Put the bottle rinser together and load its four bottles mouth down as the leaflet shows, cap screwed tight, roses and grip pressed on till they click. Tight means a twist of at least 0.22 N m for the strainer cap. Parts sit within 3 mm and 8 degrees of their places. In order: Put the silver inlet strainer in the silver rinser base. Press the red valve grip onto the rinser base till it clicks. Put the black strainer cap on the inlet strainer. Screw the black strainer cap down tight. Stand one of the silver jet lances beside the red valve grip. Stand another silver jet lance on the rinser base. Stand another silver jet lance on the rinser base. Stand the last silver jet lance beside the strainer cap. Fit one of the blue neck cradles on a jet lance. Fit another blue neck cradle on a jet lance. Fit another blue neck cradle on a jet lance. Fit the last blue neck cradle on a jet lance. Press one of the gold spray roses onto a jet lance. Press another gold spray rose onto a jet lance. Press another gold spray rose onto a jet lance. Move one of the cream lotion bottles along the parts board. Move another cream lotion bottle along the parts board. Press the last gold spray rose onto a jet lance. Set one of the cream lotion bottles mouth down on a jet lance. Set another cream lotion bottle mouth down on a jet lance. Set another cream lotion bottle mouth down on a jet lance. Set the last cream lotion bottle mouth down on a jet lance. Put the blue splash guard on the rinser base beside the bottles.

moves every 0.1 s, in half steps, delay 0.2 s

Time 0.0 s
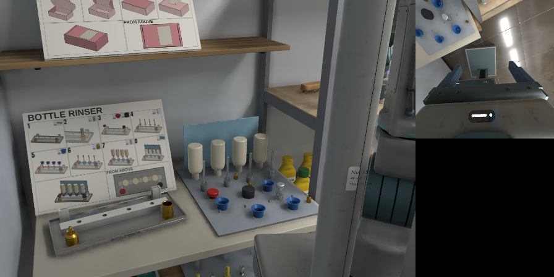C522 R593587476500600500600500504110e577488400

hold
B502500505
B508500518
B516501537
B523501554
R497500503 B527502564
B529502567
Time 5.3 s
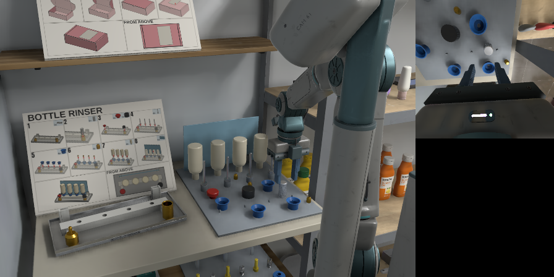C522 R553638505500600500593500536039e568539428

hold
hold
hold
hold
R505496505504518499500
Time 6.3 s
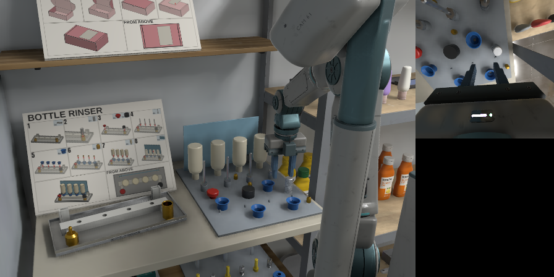C522 R553638511501600504599499512039e568540432

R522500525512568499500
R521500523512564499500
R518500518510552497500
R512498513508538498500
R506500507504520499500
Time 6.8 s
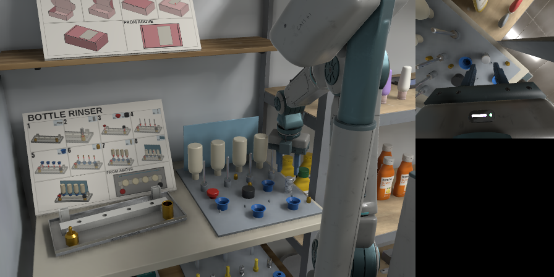C522 R558638518508599512588499452039e568540433

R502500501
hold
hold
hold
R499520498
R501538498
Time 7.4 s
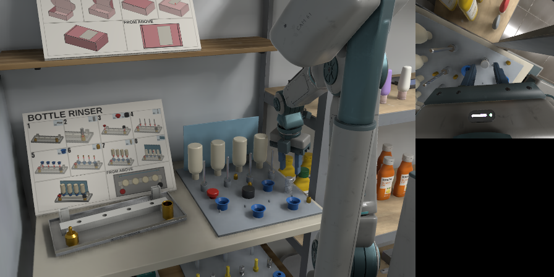C522 R560637519511599513578500437039e568540434

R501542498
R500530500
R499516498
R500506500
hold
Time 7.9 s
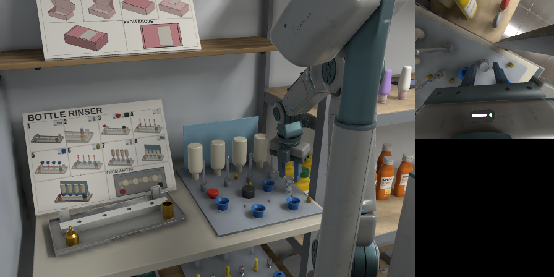C522 R560645519511599513578500437039e568541438

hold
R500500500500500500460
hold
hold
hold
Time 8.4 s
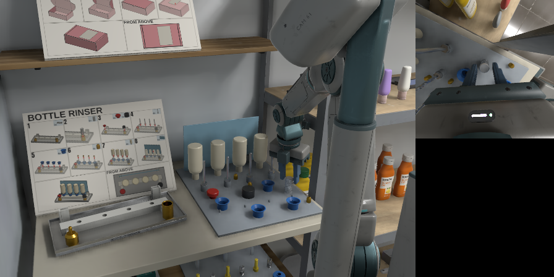C522 R560645519511599513578500437023e568541438

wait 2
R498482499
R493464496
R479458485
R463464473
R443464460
